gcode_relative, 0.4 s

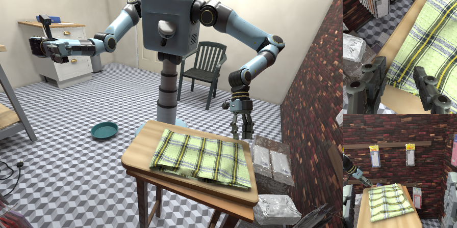R 654 20 1041, 0 100 9, 100 0 -1, 104. L 432 571 781, 48 34 -81, 68 -73 10, 37. Camera 996 544 1174, -75 -38 -54, -49 87 7

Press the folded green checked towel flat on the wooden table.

T1 G91 G1 X0.0 Y0.1 Z0.0
T2 G91 G1 X11.0 Y48.0 Z53.1 A-0.5 B9.1 C-0.1 S77.6
